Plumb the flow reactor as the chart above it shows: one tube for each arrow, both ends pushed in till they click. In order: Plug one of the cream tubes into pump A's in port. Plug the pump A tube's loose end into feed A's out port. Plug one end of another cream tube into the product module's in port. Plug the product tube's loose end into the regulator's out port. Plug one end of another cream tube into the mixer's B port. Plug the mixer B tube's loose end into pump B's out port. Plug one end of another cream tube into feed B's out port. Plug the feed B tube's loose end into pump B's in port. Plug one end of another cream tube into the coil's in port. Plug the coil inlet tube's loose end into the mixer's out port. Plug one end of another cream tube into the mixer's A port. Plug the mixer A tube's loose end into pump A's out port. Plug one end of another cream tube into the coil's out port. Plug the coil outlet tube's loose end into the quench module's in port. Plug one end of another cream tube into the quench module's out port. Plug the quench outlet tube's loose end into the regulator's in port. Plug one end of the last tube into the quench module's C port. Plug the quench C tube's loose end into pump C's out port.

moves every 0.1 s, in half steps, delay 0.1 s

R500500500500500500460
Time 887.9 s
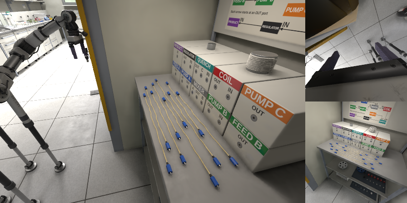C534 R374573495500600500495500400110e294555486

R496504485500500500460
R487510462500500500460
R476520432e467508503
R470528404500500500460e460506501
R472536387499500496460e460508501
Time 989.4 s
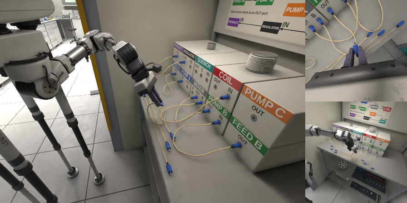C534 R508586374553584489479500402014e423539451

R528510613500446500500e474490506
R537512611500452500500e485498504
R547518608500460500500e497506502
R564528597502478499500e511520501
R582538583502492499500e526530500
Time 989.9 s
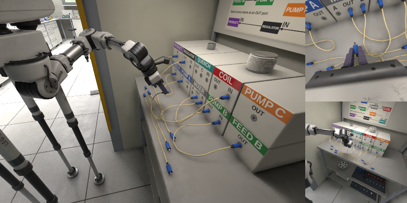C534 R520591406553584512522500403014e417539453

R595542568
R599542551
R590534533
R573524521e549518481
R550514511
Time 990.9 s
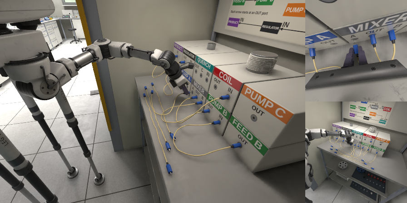C534 R547602420553584513523500403014e433549448

R510500500500502503500
R520500499
R524500501
R521498504
R521498504
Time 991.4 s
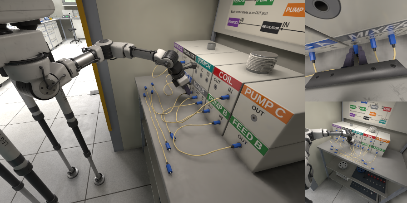C534 R551602420551585512522500403014e437550447

R524498504
R520498502500500497500
hold
hold
R510500500
R504498499501500494515
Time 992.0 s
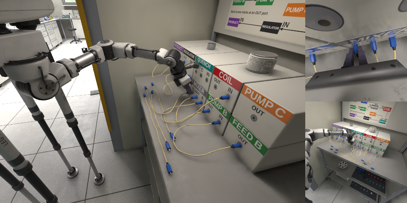C534 R552602420550586512523501403014e438550446

R502498499499500496512
hold
hold
hold
hold
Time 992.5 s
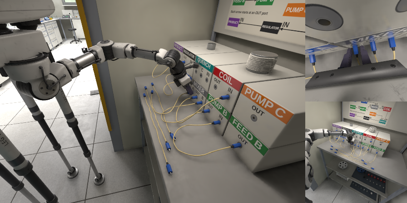C534 R552602420552585512523500403026e438550446

R500500500
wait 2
R489482499
R472464500500498500503e478470507
R446456502500484500500
R424460504500468500500
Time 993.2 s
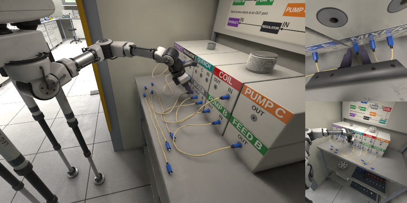C534 R548597420552585513524500403026e433545448

R417470508500454500500
R418480512501444502496e468452502
R418490516501440502500e478456497
R418496522498440501500e480468498
R420498528498440501505e481484502
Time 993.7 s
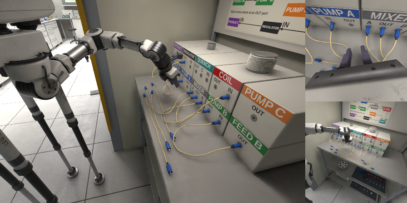C534 R526591423541584535565500424029e424535449

R424500533500440503500e485508510
R429504539501440502500e489520512
R432510544500440500500e486510508
R435522544500440500500e488498504
R441536539500444503500e493494501
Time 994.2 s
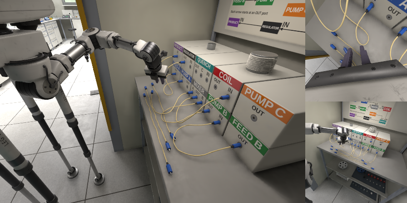C534 R507592433517585550595499469024e420536451

R458554531500462503500e495506504
R475562520500484500500e496524508
R489554509500496500500e499526508
R497540502e501516504
R500522500e501506502
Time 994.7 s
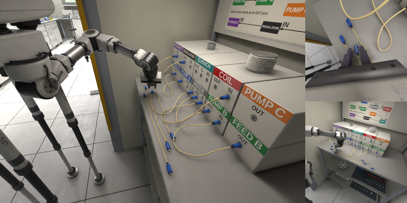C534 R499604438505585553600500491024e419540452

Re503506500
hold
hold
R498514501500498500495
R498526501
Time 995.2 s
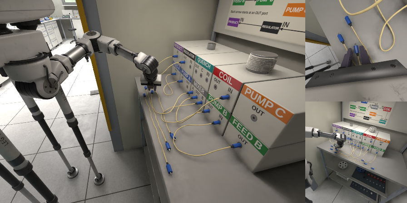C534 R499607438504585553600500491024e420541453

R500526500
R500518500
R500510500
R500506500500500500481
R500502500
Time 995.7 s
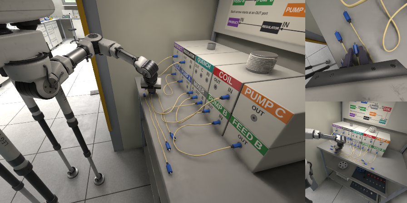C534 R499612439504585553600500492019e420544453

hold
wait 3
R498490488
R498480478
R498468481e501476494
R500462490
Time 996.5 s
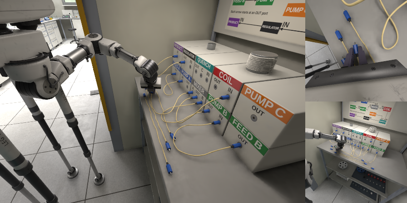C534 R498610436504585553600500492014e421542452

R501450494500506500500
R503446495500514500500
R514450492502530499500
R528464488502548499500e474480503
R541480488502556499500e477492506
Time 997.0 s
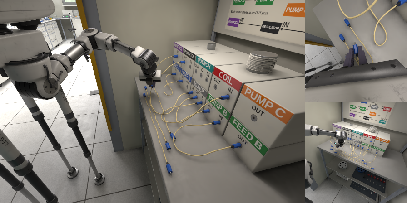C534 R500597434513585552597500476014e417536452

R551494493500558500500e482510509
R555500495499558498500e483518511
R554502498500558497500e482516509
R554504500500558497500
R554508500502558499500
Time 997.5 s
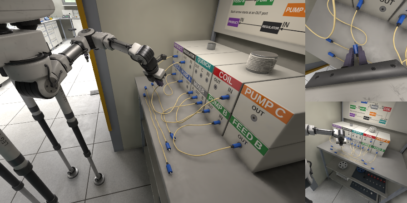C534 R513595432536584540575500433014e413538454

R555510502502558499500
R555512505500556497500e496532508
R565516507500548497500e512528503
R573518508502538499500
R576520509500524500500
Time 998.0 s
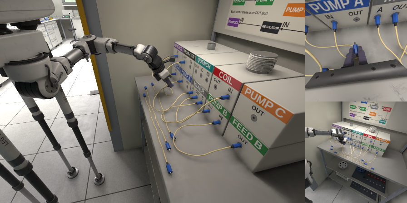C534 R530599433553583516529500404014e416548455

R570518511
R552512510
R532508508
R514504504
hold
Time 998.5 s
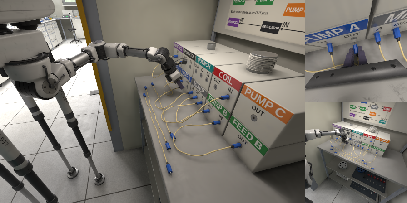C534 R544602436554583512522500403014e425553453

hold
R507498502500498503500
R517496505501500504500e518490491
R519498505500500503500e524490489
R519498505
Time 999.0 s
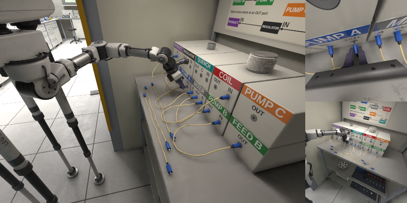C534 R546602436552585512523500403014e428551451

R521498507
R523498507
R519500505
R517498505502500496500
hold
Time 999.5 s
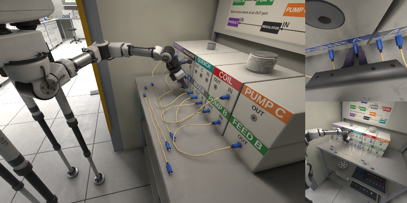C534 R548602437550586512523500403014e431551450

hold
R508498504
R503498500501500494514
R500498500502500496512
hold
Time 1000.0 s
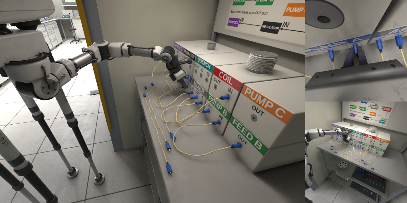C534 R548602437551585512523500403014e430551450

hold
hold
hold
hold
hold
hold
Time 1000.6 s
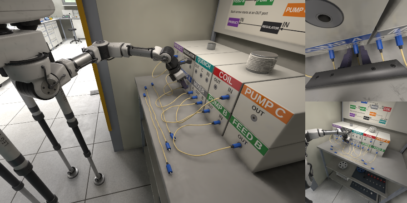C534 R548602437552585513523501403026e430551451

R489484496
R474464487500500500503
R448452467499506498500e457468514
R425454447500514500500e438466519
R418468435500530500500e432484521
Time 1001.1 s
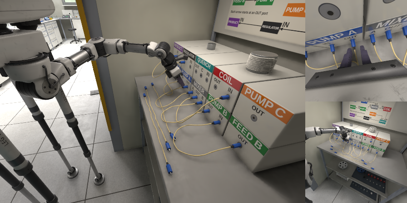C534 R540594432553584511520500402026e425548452

R424482427498546501496e439506520
R437492417498556501500e454516516
R449496407501558502500e479518509
R468498398501558502505e502520503
R481502395498558501500e527526496
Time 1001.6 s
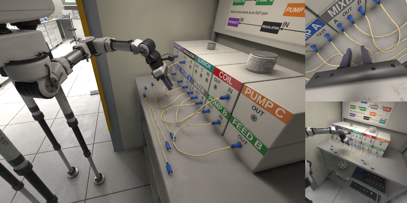C534 R523590407551585486471501404024e412549456

R489504393498556501500e542528492
R494504393498556501500e550524489
R497504393500556500500e558520482
R497504393500556500500e564520477
R497502393500556500500e572524471
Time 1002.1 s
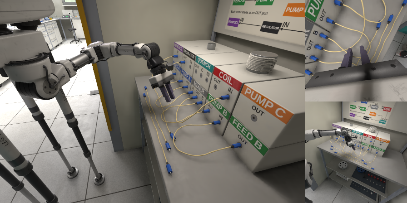C534 R521591382539585464431501428024e423554454

R496504396498554501500e577524465
R496518396498546501500e571522461
R497534403500536500500e564520462
R498552430500520500500e542526472
R499558460e520524487
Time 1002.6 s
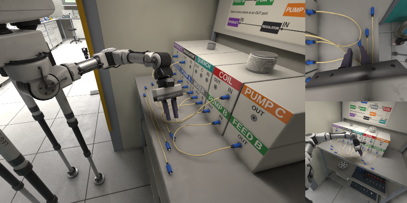C534 R520598353520585451407500463024e443560443

R498556484
R499534493499500498500
R497520500
hold
hold
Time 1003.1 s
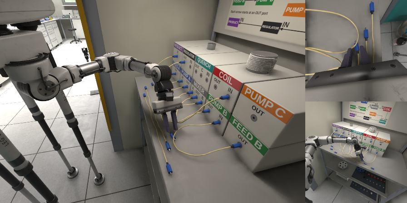C534 R520606351520585451407500463024e444565443

hold
R500516500
R498530501501502502500
R498526501
R502514499
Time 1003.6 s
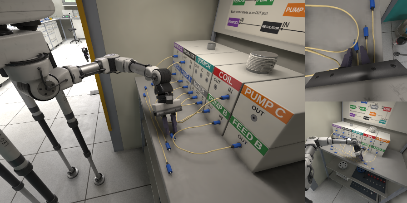C534 R520611351519585451407500464024e444568443

R502506493
R504502489
R504500489
R504500492500500500495
R502502496
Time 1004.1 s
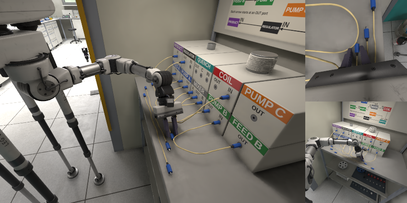C534 R521611349519585451407500464024e446568442

R500506497e502494499
R500506500500500500505
R500504500500500500481
hold
hold
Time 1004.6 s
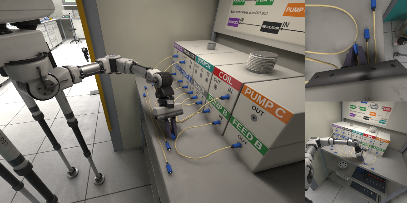C534 R521612349519585451407500464014e446567442

hold
R496498514
R490494529
R488482530
R491468520
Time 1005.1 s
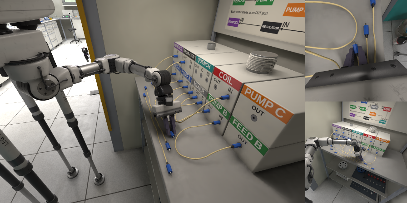C534 R519611353519585451407500464014e443568443

R495450504
R496432485
R493420452e525448483
R488414420e541438468
R485412407e546436458
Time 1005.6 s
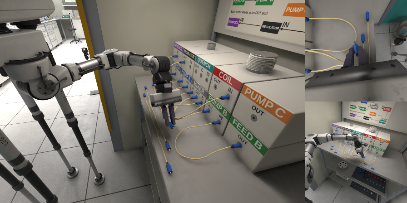C534 R517595348519585451407500464014e444560443

R482416417500498500500e537442460
R481430479500490500500e499456493
R482448542500480500500e458466528
R497466567498464501500e446466535
R515478557498450501500
